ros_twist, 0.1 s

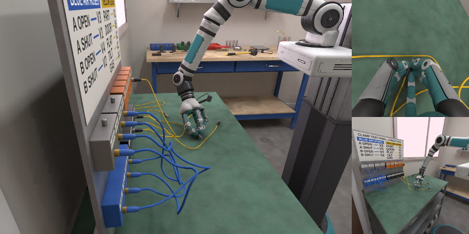R 545 150 25, -28 61 -74, 96 19 -21, 14, tips 0 -15 146, 14 -5 146, 8 11 146, -7 15 147, -15 -8 147. Base. Camera 638 1001 520, 1 -90 -45, -100 -1 1

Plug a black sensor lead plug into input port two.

twist: {linear: {x: 0.000, y: 0.001, z: 0.040}, angular: {x: 0.00, y: 0.00, z: 0.00}}
gripper: {position: 0.029}
thumb: {thumb_x: 0.000, thumb_y: -0.031, thumb_z: 0.000}
index: {index_x: 0.032, index_y: -0.005, index_z: -0.002}
middle: {middle_x: 0.021, middle_y: 0.035, middle_z: -0.002}
ring: {ring_x: -0.037, ring_y: 0.032, ring_z: 0.001}
little: {little_x: -0.058, little_y: -0.009, little_z: 0.000}
cmd_vel: {linear: {x: 0.000, y: 0.000}, angular: {z: 0.00}}
